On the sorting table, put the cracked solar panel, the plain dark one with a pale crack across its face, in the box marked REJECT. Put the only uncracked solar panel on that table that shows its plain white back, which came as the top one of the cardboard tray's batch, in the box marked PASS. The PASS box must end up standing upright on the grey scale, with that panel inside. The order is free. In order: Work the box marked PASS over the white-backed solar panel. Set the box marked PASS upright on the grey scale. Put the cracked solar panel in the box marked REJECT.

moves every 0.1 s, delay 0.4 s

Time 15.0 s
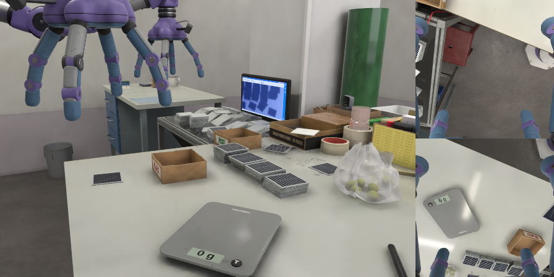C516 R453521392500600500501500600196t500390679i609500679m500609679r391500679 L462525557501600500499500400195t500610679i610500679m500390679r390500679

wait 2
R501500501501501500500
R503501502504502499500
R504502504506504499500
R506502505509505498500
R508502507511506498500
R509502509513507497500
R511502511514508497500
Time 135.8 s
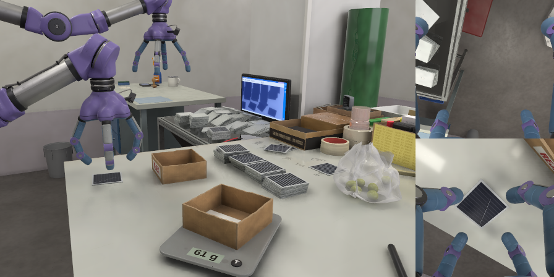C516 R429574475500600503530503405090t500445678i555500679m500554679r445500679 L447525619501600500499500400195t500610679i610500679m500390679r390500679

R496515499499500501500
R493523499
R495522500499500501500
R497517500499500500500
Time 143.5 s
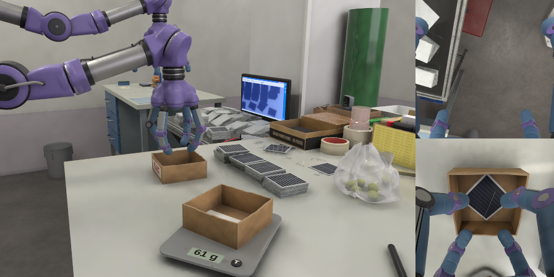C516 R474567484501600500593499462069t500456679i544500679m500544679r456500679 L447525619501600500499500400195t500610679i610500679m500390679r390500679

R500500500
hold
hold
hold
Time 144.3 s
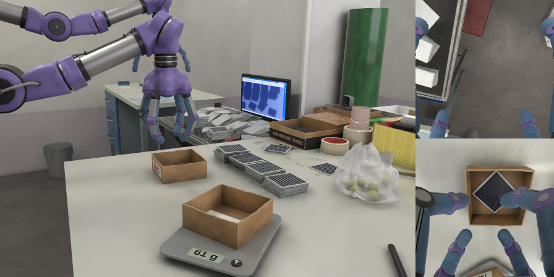C516 R470560482500600500593500462069t500456679i544500679m500544679r456500679 L447525619501600500499500400195t500610679i610500679m500390679r390500679

hold
hold
hold
hold
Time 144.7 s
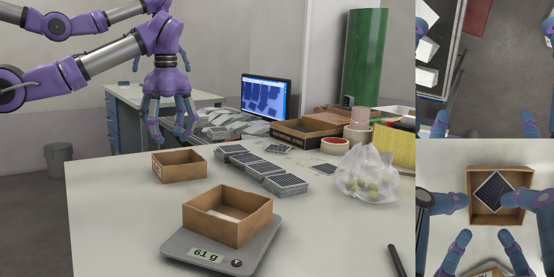C516 R470560482500600500593500462069t500456679i544500679m500544679r456500679 L447525619501600500499500400195t500610679i610500679m500390679r390500679

done
